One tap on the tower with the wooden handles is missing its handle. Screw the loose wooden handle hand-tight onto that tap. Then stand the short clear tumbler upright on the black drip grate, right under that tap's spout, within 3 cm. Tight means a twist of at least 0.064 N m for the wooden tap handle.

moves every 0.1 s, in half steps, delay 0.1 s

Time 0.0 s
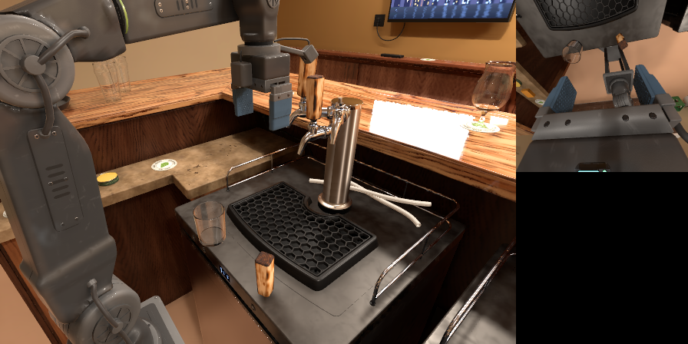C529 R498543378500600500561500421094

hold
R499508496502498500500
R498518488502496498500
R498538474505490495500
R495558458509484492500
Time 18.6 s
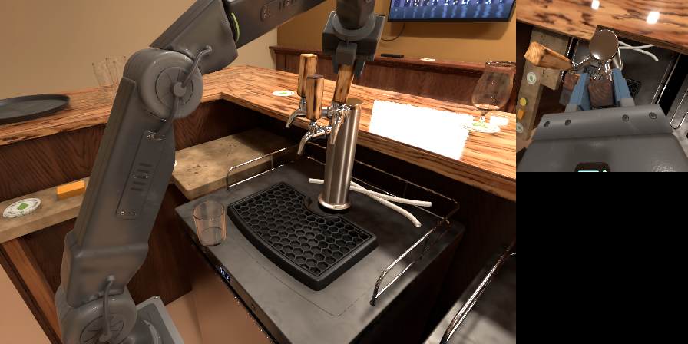C529 R545527410524572565588512454034

R502500489500582500500
R500500488500584500500
R498500488500582502500
R496500490500578502500
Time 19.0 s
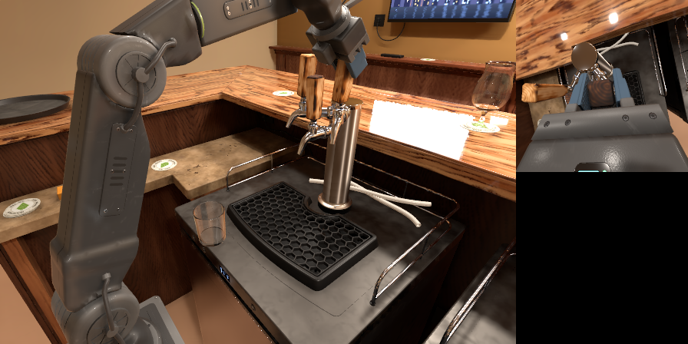C529 R546527408559572536541512410034

R495500493500570502500
R495500493500560500500
R495500495502546500500
R496500499502532500518
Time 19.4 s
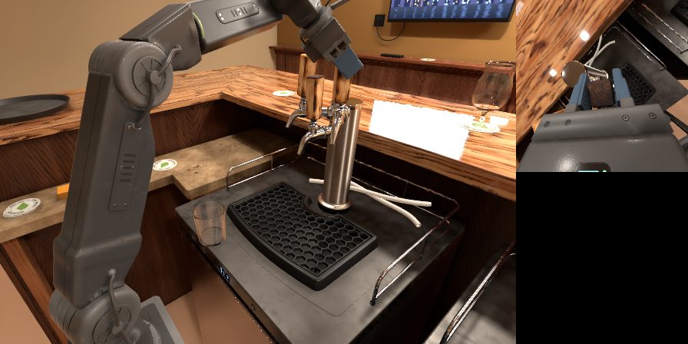C529 R545527406569572507498512401034

R498500500500518502500
hold
hold
R500502500500500500500
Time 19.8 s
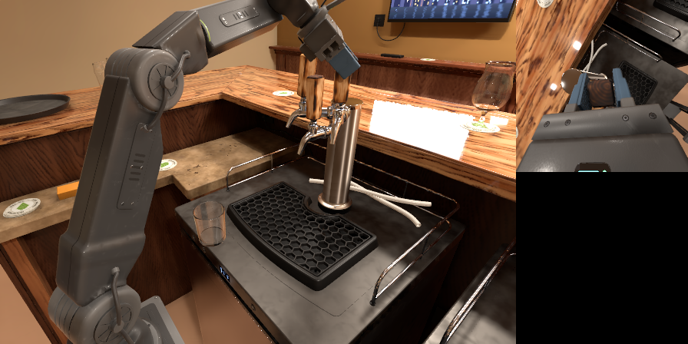C529 R545527405569572497482512402039

hold
hold
hold
hold
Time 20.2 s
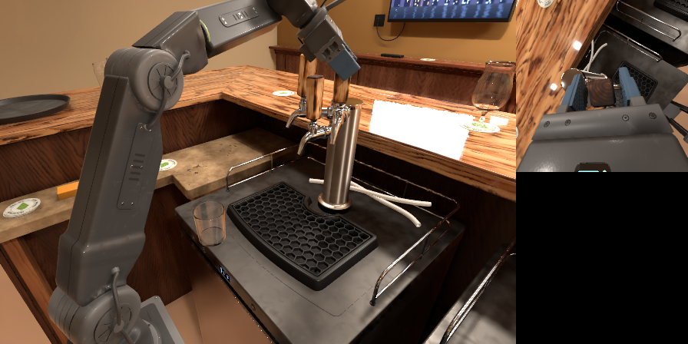C529 R545527406569572497482512402052

R500498500500490500500
R498498502500478500500
R499498504498458500500
R499498508496438501500
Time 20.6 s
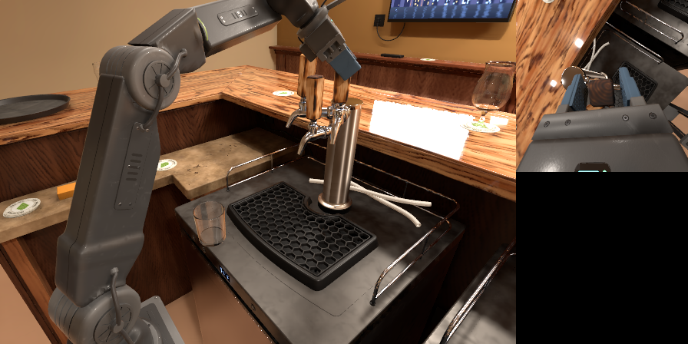C529 R545527406569572502490512401052

R497496509496422499500
R495498509496414499500
R493498509493410497500
R493498509493410493500
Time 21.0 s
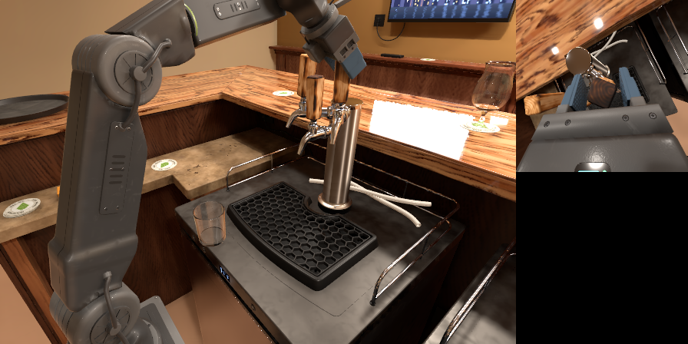C529 R544526408556573539549509413052

R491502508493412493500
R491504506493418493500
R490502504497426492480
R492502503499444492500
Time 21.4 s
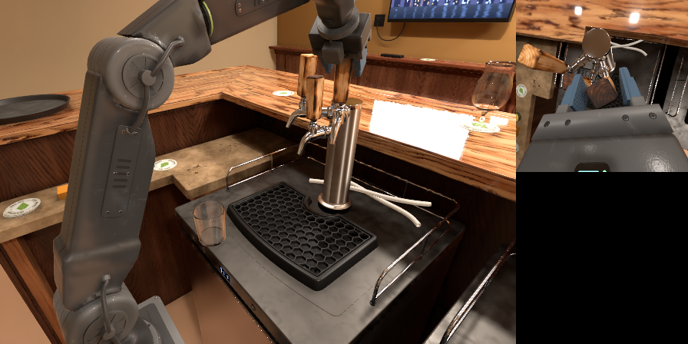C529 R543526409531573561588502452052

R496502503499462494500
R498502502498480498500
R500502500
R500500500500500500500
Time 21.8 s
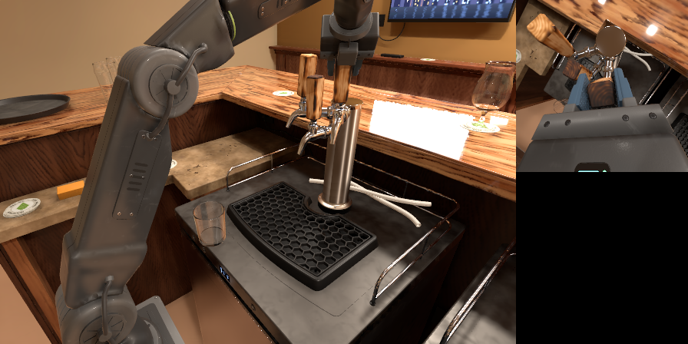C529 R542527410514573567598498481034

R500500500500506500500
R500500500500514500500
R500500500500524500500
R502500500500540500500
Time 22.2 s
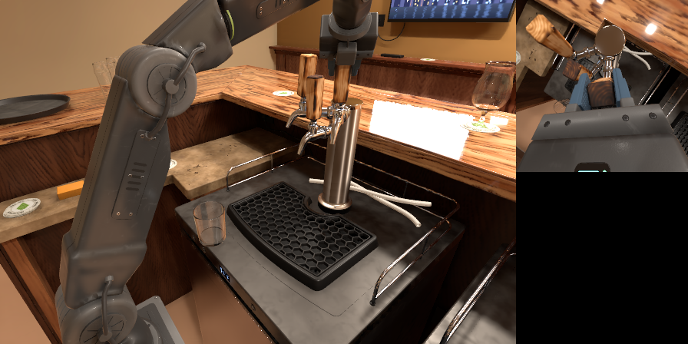C529 R542527410517573566597498477034

R502500500500554500500
R502500500500566500500
R502500498500576502500
R502500498500582502500
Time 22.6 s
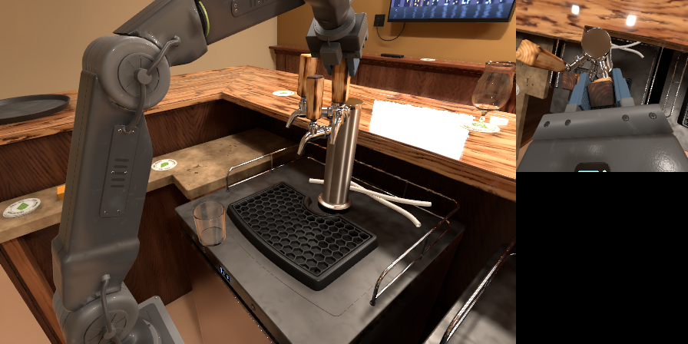C529 R542527409544573552577498437034

R502500498500582500500
R502500498500582500500
R502500498502578500500
R500500498502572500500
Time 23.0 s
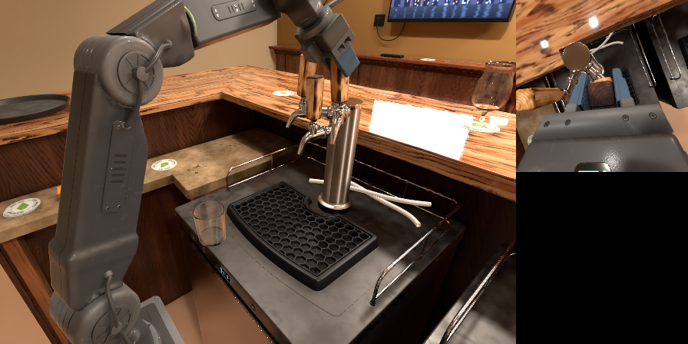C529 R543527409566573517527498404034

R500500498500560500500
R498500500500546500500
R498502500500530500518
R498502500500516500500
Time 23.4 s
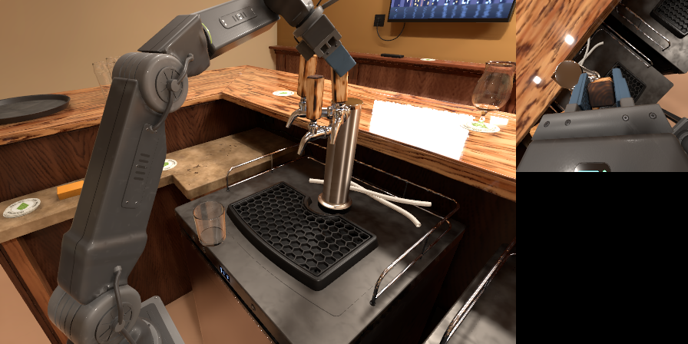C529 R543527408568573492490498401034

R498502500500508502500
hold
R500500500
hold
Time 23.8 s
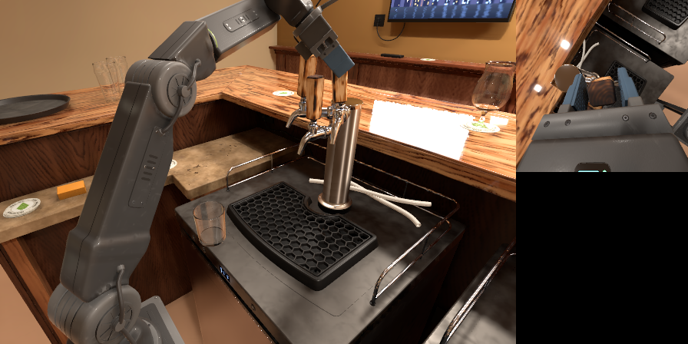C529 R543527408567573486482498402052

hold
hold
hold
R500500502500490500500
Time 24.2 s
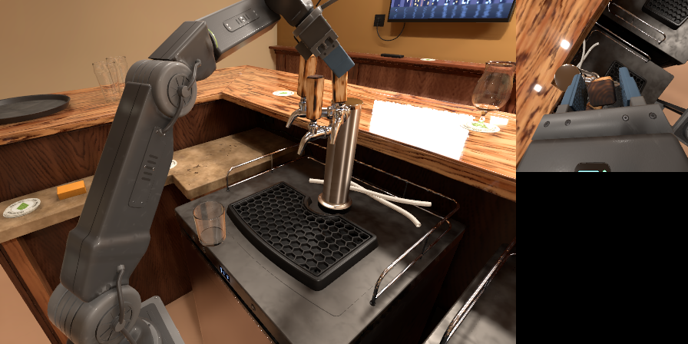C529 R543527408567573486482498402052

R501498504498478500500
R501496504496458499500
R501496506492438499500
R499498508492420499500
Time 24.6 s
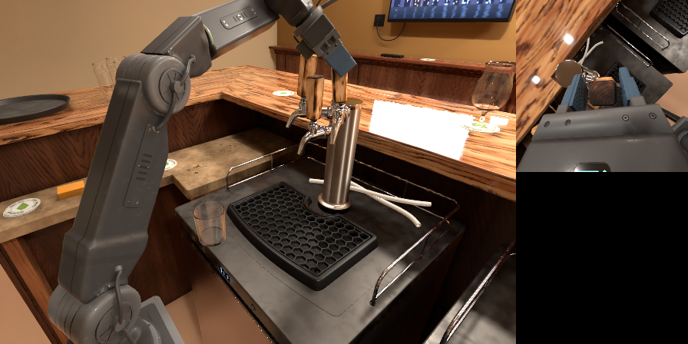C529 R543527409568573497499496400052

R498498511491408497500
R496498511493406495500
R493500509495410495500
R491500508497414496500
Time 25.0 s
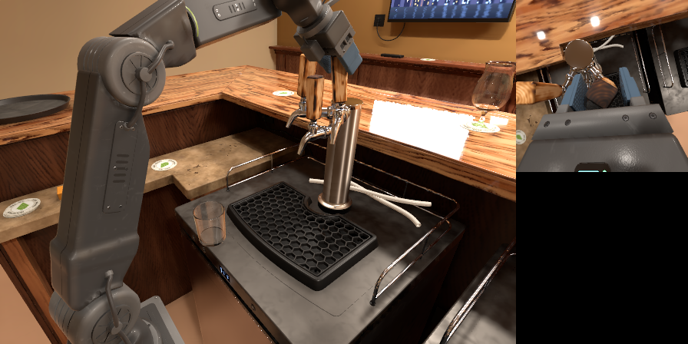C529 R543526411559573534558490419052

R491500508498418498500
R493502507498428498480
R493502505500446498500
R494502503500464500500
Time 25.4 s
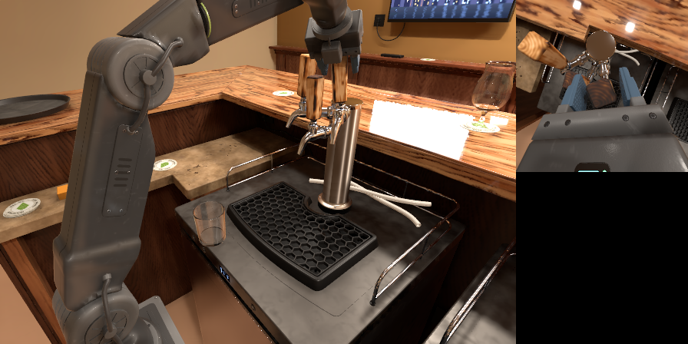C529 R541527413529573562595488470051

R496502501500480500500
hold
R500502500500500500500
R500502500500508500500
